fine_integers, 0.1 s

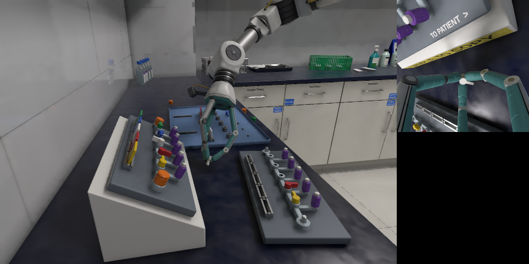R 619 -309 35, 47 45 -76, -74 -26 -62, 7, tips 0 -9 198, 9 5 198, -10 5 198. Base. Camera 883 165 326, -41 -83 -38, -89 45 -2
61859,-30921,3468,-20611,13133,-2148,737,0,-932,19795,876,479,19847,-965,515,19842,0,0,0

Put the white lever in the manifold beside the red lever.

61855,-30895,5194,-20621,13119,-2136,415,0,295,19342,-1004,-600,18965,929,-549,19042,1,-2,0
